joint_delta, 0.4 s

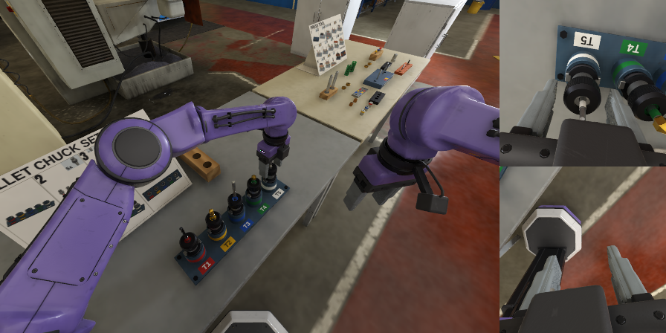R joints 155 68 49 131 -24 -113 81, 356 -248 1103, 1 0 -100, 19 -98 0, 59. L joints 111 -10 55 55 -23 -88 -57, 559 -70 976, 0 0 -100, -71 71 0, 61. Torso joints 757. Base. Head 0 49. Camera 128 0 1470, 66 0 -75, 0 -100 0

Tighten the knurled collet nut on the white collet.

L536472427498581532805500 B500500500
